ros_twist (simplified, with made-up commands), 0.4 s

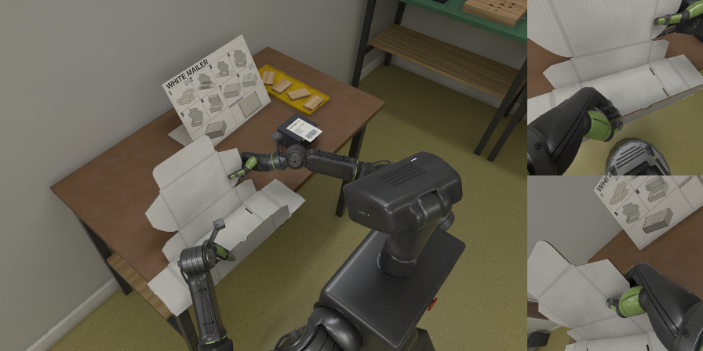R 619 -120 980, 21 95 -22, 94 -26 -23, 0, tips 15 34 125, 22 50 126, 4 49 123, -12 47 121, -28 49 109. L 434 74 914, -37 -52 -77, -92 11 37, 0, tips 15 -39 124, 20 -50 124, 6 -52 125, -13 -52 122, -28 -49 109. Base. Camera -44 455 1984, 44 -49 -76, -75 -66 0

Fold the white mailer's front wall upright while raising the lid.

right_twist: {linear: {x: -0.029, y: -0.144, z: 0.017}, angular: {x: -0.50, y: 0.29, z: 0.18}}
right_gripper: {position: 0.016}
right_thumb: {thumb_x: 0.000, thumb_y: -0.030, thumb_z: 0.000}
right_index: {index_x: -0.001, index_y: 0.045, index_z: -0.002}
right_middle: {middle_x: -0.001, middle_y: 0.035, middle_z: 0.003}
right_ring: {ring_x: -0.002, ring_y: 0.044, ring_z: 0.003}
right_little: {little_x: -0.003, little_y: 0.046, little_z: 0.002}
left_twist: {linear: {x: 0.002, y: 0.000, z: 0.000}, angular: {x: 0.00, y: -0.01, z: -0.01}}
left_gripper: {position: 0.000}
left_thumb: {thumb_x: 0.000, thumb_y: 0.000, thumb_z: 0.000}
left_index: {index_x: 0.000, index_y: 0.000, index_z: 0.000}
left_middle: {middle_x: 0.000, middle_y: 0.000, middle_z: 0.000}
left_ring: {ring_x: 0.000, ring_y: 0.000, ring_z: 0.000}
left_little: {little_x: 0.000, little_y: 0.000, little_z: 0.000}
cmd_vel: {linear: {x: 0.000, y: 0.000}, angular: {z: 0.000}}
